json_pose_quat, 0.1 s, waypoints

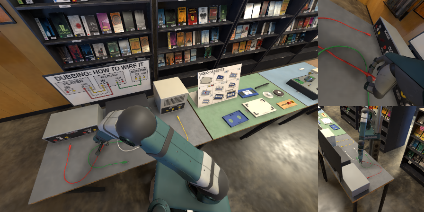R 219 569 26, -4 -8 -100, 31 95 -9, 1, tips 18 34 106, 23 54 108, 6 45 63. Base. Head 6 52. Camera 15 181 750, 61 6 -79, 10 -100 0
{"arm": {"position": [0.219, 0.569, 0.026], "rotation": [0.011, -0.156, -0.987, 0.044], "gripper": 0.001, "thumb": [0.018, 0.034, 0.106], "index": [0.023, 0.054, 0.108], "middle": [0.006, 0.045, 0.063]}, "base": [0.000, 0.000, 0.000], "head": [0.099, 0.907]}

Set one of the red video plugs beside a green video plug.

{"arm": {"position": [0.214, 0.552, 0.025], "rotation": [0.038, -0.189, -0.977, 0.087], "gripper": 0.000, "thumb": [0.018, 0.044, 0.101], "index": [0.021, 0.044, 0.101]}, "base": [0.000, 0.000, 0.001]}
